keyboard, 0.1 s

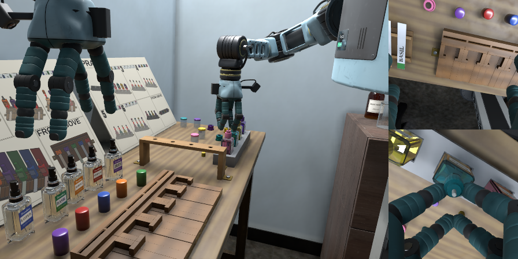R 105 210 823, 0 100 0, 20 0 -98, 12, tips 18 -13 130, 19 15 130, -19 6 131, -19 -5 131. L -146 82 350, 0 100 0, 13 0 99, 112, tips 19 66 131, 19 -66 131, -19 -66 131, -19 66 131. Base. Camera 301, 1 27 96, 100 -4 0

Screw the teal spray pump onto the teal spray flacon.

R> w3 e6 x12
